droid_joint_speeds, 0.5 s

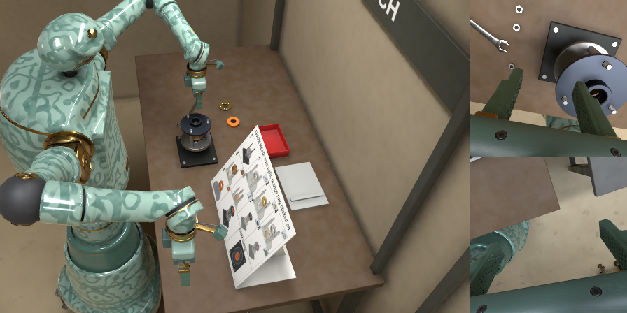R joints 12 129 -16 115 147 -82 34, 329 -465 319, 0 0 -100, 0 -100 0, 110. L joints 115 55 -119 121 120 -88 95, 394 250 194, 0 0 -100, 11 -99 0, 57. Torso joints 392. Base. Camera 347 -1014 1290, 10 66 -74, 99 -10 5

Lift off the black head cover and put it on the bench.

[0.00, 0.00, 0.00, 0.00, 0.00, 0.00, 0.00, 0.00, -0.10, -0.40, 0.04, 0.03, -0.10, 0.16, 0.37, 0.48, 0.000, 0.000, 0.000, 0.000]
